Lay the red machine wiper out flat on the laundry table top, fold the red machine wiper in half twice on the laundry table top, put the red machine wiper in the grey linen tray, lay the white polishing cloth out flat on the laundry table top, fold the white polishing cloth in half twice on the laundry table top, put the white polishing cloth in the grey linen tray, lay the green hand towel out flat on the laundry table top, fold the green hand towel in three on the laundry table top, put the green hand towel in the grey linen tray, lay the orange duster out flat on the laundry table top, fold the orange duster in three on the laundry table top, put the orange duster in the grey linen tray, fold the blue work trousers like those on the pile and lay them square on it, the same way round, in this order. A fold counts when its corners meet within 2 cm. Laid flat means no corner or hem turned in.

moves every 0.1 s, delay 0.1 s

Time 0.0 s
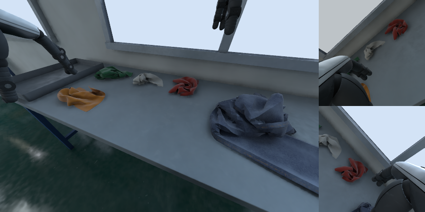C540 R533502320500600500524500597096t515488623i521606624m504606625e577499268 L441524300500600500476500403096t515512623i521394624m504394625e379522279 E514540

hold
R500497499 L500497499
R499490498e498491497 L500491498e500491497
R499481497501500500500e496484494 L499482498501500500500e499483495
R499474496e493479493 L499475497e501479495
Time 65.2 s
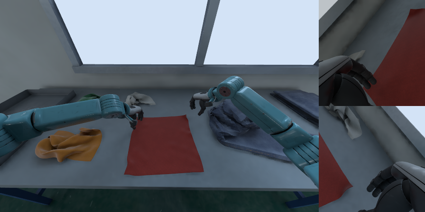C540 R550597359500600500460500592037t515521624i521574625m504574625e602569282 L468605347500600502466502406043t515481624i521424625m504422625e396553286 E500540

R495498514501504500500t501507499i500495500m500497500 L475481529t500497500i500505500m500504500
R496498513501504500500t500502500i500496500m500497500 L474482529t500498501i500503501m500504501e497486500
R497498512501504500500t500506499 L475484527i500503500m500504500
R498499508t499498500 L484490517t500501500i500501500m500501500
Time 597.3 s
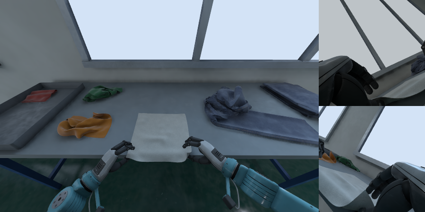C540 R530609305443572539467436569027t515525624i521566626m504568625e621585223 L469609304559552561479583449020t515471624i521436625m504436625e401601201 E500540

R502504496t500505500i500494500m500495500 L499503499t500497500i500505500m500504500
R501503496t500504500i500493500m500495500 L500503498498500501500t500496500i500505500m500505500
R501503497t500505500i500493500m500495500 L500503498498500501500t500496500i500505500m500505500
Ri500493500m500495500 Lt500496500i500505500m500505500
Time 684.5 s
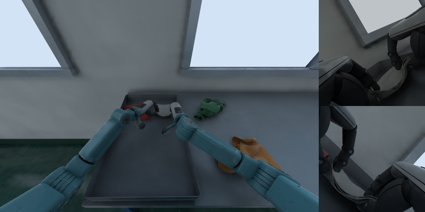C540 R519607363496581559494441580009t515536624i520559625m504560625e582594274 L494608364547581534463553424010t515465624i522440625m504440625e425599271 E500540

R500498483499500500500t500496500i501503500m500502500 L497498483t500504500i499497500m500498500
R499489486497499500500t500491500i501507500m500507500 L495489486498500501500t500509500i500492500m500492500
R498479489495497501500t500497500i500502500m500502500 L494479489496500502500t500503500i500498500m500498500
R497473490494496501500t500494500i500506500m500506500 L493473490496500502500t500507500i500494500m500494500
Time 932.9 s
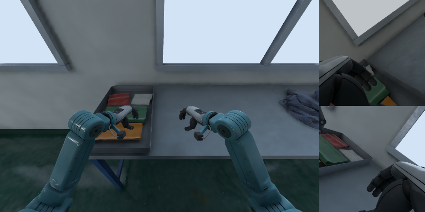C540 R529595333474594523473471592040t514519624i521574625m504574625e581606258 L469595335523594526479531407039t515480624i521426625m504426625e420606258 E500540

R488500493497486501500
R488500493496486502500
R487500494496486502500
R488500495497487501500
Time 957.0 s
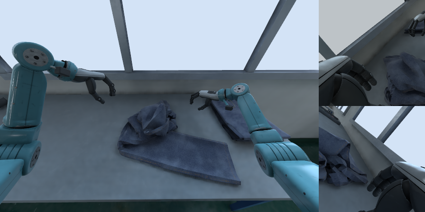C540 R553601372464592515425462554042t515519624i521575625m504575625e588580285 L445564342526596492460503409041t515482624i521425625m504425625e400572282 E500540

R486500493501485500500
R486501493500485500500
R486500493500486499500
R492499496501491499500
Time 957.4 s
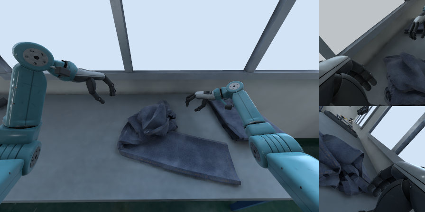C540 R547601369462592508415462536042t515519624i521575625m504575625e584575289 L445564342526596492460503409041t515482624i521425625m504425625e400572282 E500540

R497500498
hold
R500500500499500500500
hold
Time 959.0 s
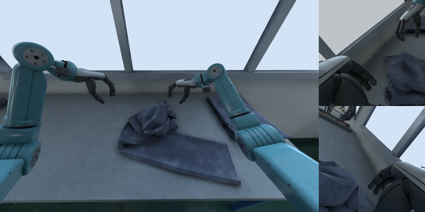C540 R518584366468595497421475556054t515512624i521582625m504582625e573572294 L445564342526596492460503409041t515482624i521425625m504425625e400572282 E500540

R470508498496506499500
R473507498496505499500
R483504499
R493501500499501500500
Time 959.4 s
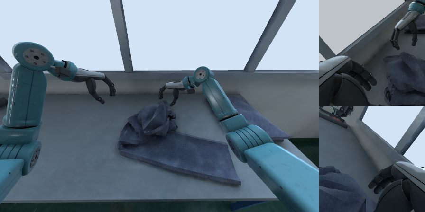C540 R508587365469595494425479562057t515511624i521583625m504583625e567574294 L445564342526596492460503409041t515482624i521425625m504425625e400572282 E500540

R500500500
hold
hold
hold
R495517499t500502500i500499500
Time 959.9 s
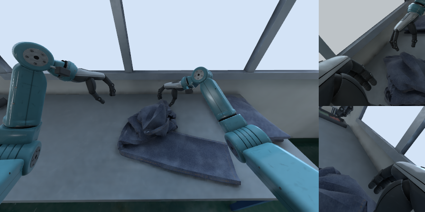C540 R508587365469595494425480563057t515511624i521583625m504583625e567574294 L445564342526596492460503409041t515482624i521425625m504425625e400572282 E500540

R491532498t500507500i500496500m501498500
R490533498t500503500i500497500
R493523499t500505500i500495500m500493500
R496512499t500504500i500495500m500495500
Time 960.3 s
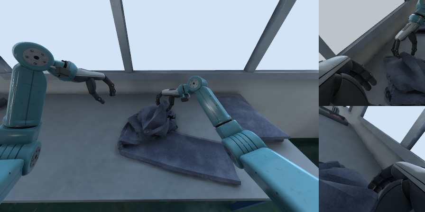C540 R504598365469595494425480563049t515516624i521579625m504580625e565579291 L445564342526596492460503409041t515482624i521425625m504425625e400572282 E500540

R499504500i500495500m500495500
Rt500503500i500496500m500495500
Rt500506500i500494500m500493500
Ri500496500m500495500
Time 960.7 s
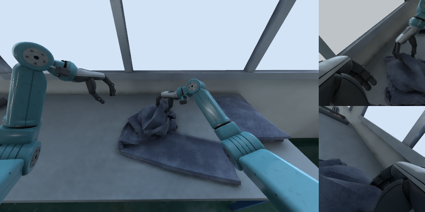C540 R504600365469595494425480563039t515520624i521574625m504573625e564579291 L445564342526596492460503409041t515482624i521425625m504425625e400572282 E500540

Rt500505500i500494500m500494500
Rt500509500i500490500m500490500
Rt500505499i500497500m500498500
Rt501517495i500490497m500495498
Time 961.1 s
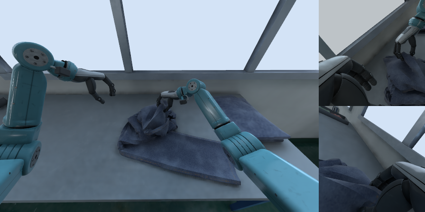C540 R504599365469595494425479563022t515528624i521565625m504564625e564579291 L445564342526596492460503409041t515482624i521425625m504425625e400572282 E500540

Rt502526490i499484494m500492496
Rt502524491i499484495m500490497
Rt502515494m500494498
Rt502515494i500489496m500495499
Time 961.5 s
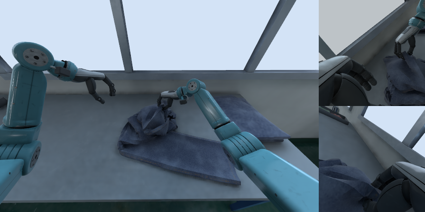C540 R504599365469595494425479563002t516541621i520557623m504558623e564579291 L445564342526596492460503409041t515482624i521425625m504425625e400572282 E500540

Rt502517493i500487495m500495499
Rm500494499
Rt502518493i499486495m501493498
Rt502519492
Ri499485494m500493497
Rt502520491i499484494m500492497
R500498500
R500487498501501501500
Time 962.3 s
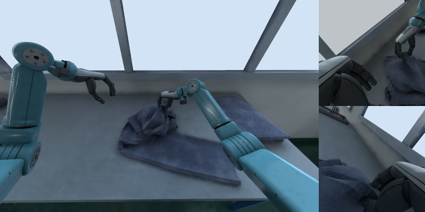C540 R504599365469595494425480563001t517541622i522557625m504556624e564579291 L445564342526596492460503409041t515482624i521425625m504425625e400572282 E500540

R501475497501502502500t502521490i498484493m500492496
R503470496502503502500e513493503
R503470497e516489504
R503470497501502502500e517486505
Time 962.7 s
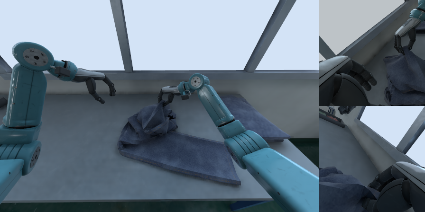C540 R505588363467594498427476565001t517541622i522557625m504556625e569576292 L445564342526596492460503409041t515482624i521425625m504425625e400572282 E500540

R502469497501502502500e514486505
R502469497502502502500
R502469497502502502500
R502463497501503503500 L498497497504502498500e492500494
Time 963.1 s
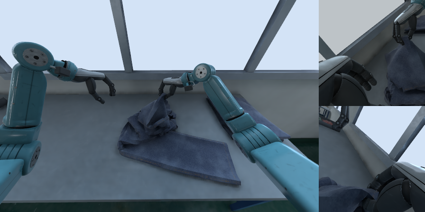C540 R505577362465594500430473566001t517541622i522557625m504556625e573572294 L445564342526596492460503409041t515482624i521425625m504425625e400572282 E500540

R503455496501503503500i498483493 L497494494507504497500t500501500i500499500m500499500e484500488
R502451494502503502500 L496493493509505496500e485502487
R502451494502503502500 L496492493509505495500
R502452494502504502500t502522490m501491496 L496493493508505495500
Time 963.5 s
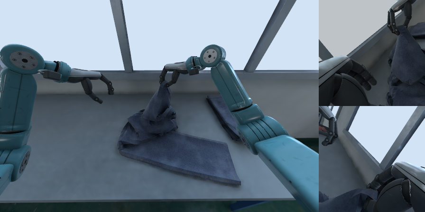C540 R506558361462592504434469568001t517541622i523556625m504556625e574566296 L444561340531595500455514412043t515482624i521424625m504424625e396573279 E500540

R502452493502504503500 L496493493508505496500i500499500m500499500
R501452492502503503500 L496493493509505496500
R501453493502503502500 L496493493509505496500t500501500
R501453494502503502500 L496493493508505495500
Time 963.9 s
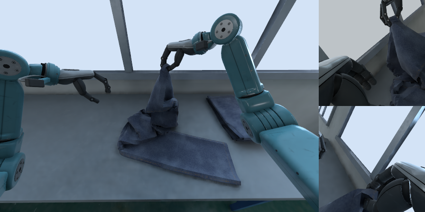C540 R507536358459591510439465571001t517541622i523556625m504557625e573554300 L442558337538592510449530419044t515482624i521424625m504423625e393577273 E500540

R501452495502503503500 L496493493508505495500
R501451495502503503500 L497493494509504496500
R501451494502504502500e504462500 L497493494509504496500t500501500i500499500m500499500
R502452493502504502500e505462498 L496493493508505496500
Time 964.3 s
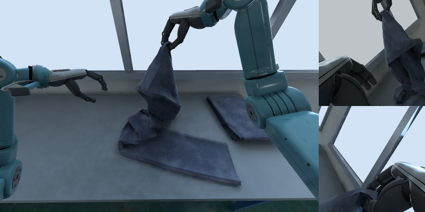C540 R507516355456589514444461573001t517541622i523556625m504557625e573540301 L441554335544588519447543427045t515483624i521423625m504423625e392581269 E500540

R503453493502504503500e500465498 L496493493508505496500
R502453492502503503500 L497494493508505496500
R501456492502503502500 L497494494508505496500
R501471494 L498495496505503497500
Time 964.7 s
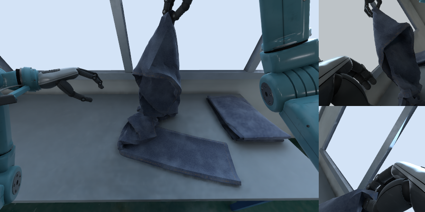C540 R508496352454587518449457574001t516541622i523556625m504557625e571525299 L440551332551582526445554437046t515484624i521423625m504422625e392584266 E500540

R501489497501501501500
hold
hold
hold
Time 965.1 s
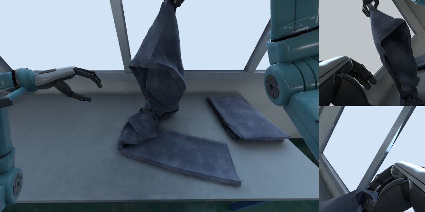C540 R508493352453586519450456575001t516541622i523556625m504557625e571524299 L439551332552581527445556438046t515484624i521423625m504422625e393584266 E500540

hold
hold
hold
R500499500
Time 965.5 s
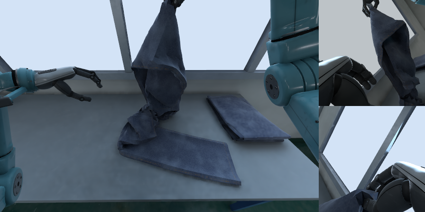C540 R508493352453586519450456574001t516541622i523556625m504557625e571524299 L439551332552581527445556438046t515484624i521423625m504422625e393584266 E500540

hold
hold
hold
hold
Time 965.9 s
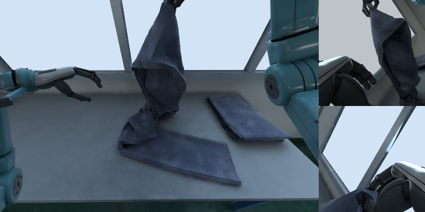C540 R508493352453586519450456574001t516541622i523556625m504557625e571524299 L439551332552581527445556438046t515484624i521423625m504422625e393584266 E500540

hold
hold
hold
hold
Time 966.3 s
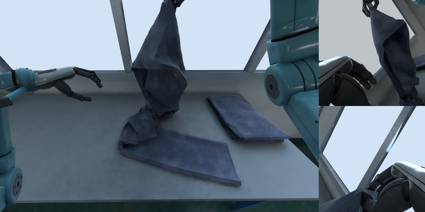C540 R508493352453586519450456574001t516541622i523556625m504557625e571524299 L439551332552581527445556438046t515484624i521423625m504422625e393584266 E500540

hold
hold
hold
hold
